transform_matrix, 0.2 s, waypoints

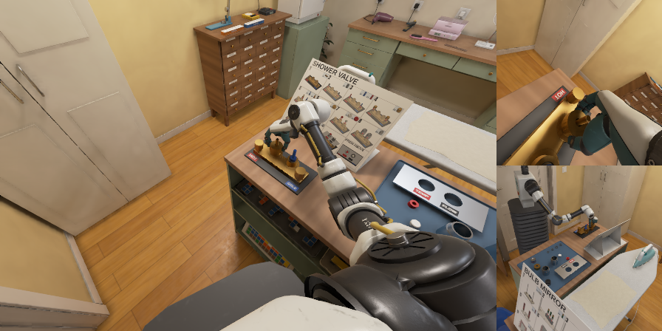R 538 -384 66, 0 0 -100, 86 51 0, 43, tips 14 18 124, 24 76 126, 7 75 126, -10 40 60, -21 39 55. Base. Head -25 50. Camera 67 -38 642, 57 -27 -77, -42 -91 0
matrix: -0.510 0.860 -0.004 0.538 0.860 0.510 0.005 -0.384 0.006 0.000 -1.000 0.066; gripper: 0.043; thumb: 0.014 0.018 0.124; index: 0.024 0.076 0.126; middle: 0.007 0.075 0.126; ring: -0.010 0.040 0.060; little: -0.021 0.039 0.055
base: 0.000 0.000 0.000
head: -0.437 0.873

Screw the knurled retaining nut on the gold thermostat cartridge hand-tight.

matrix: -0.051 0.999 -0.003 0.538 0.999 0.051 0.006 -0.383 0.006 -0.002 -1.000 0.067; gripper: 0.028; thumb: 0.018 0.049 0.116; index: 0.022 0.058 0.122; middle: 0.006 0.057 0.120; ring: -0.010 0.041 0.058; little: -0.021 0.039 0.053
head: -0.435 0.873
